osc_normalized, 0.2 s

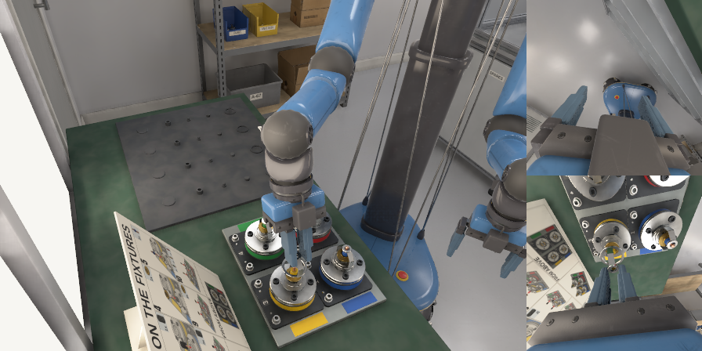R 730 -62 147, 19 26 -95, -81 58 0, 18. L 477 240 46, 0 0 -100, 0 -100 0, 94. Base. Camera 1133 81 704, -66 -36 -66, -49 87 2

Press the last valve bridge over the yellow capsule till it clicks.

[-0.004, -0.003, -0.075, 0.000, 0.000, 0.000, 0.99, 0.000, 0.000, 0.000, 0.000, 0.000, 0.000, -1.00, 0.000, 0.000, 0.000]
